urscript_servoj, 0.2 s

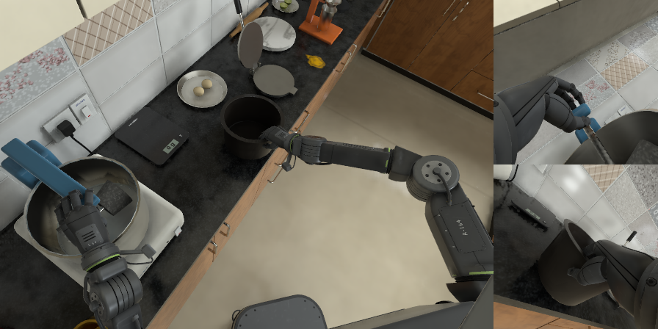R joints 93 11 -114 70 -127 26 -120, 675 62 107, 25 16 -96, 81 51 29, 0, tips 17 41 102, 21 51 104, 2 46 105, -11 44 101, -22 48 92. L joints -18 49 47 125 23 -35 32, 470 534 327, 84 30 -46, -43 -17 -89, 19, tips 16 -16 105, 24 -46 102, 4 -48 101, -10 -50 100, -23 -54 92. Torso joints 731. Camera 200 321 906, 45 -20 -87, -21 -97 11
servoj([1.6274, 0.1975, -1.9839, 1.2228, -2.2228, 0.4452, -2.0912]) # right
rq_move(255) # right
set_thumb([0.017, 0.041, 0.102]) # right
set_index([0.021, 0.051, 0.104]) # right
set_middle([0.002, 0.046, 0.105]) # right
set_ring([-0.011, 0.044, 0.101]) # right
set_little([-0.022, 0.048, 0.092]) # right
servoj([-0.3055, 0.8479, 0.8180, 2.1802, 0.4078, -0.6072, 0.5592]) # left
rq_move(195) # left
set_thumb([0.016, -0.016, 0.105]) # left
set_index([0.024, -0.046, 0.102]) # left
set_middle([0.004, -0.048, 0.101]) # left
set_ring([-0.010, -0.050, 0.100]) # left
set_little([-0.023, -0.054, 0.092]) # left
set_torso([0.731])

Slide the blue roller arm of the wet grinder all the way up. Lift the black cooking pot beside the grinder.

servoj([1.6005, 0.1998, -1.9110, 1.3750, -2.4301, 0.5907, -1.9127]) # right
set_thumb([0.016, 0.074, 0.077]) # right
set_index([0.017, 0.031, 0.094]) # right
set_middle([0.004, 0.034, 0.098]) # right
set_ring([-0.010, 0.042, 0.101]) # right
set_little([-0.022, 0.047, 0.092]) # right
servoj([-0.2876, 0.9966, 0.9215, 2.1953, 0.5334, -0.7505, 0.5784]) # left
rq_move(242) # left
set_thumb([0.019, -0.067, 0.077]) # left
set_index([0.017, -0.036, 0.097]) # left
set_middle([0.003, -0.045, 0.100]) # left
set_ring([-0.010, -0.048, 0.100]) # left
set_torso([0.733])
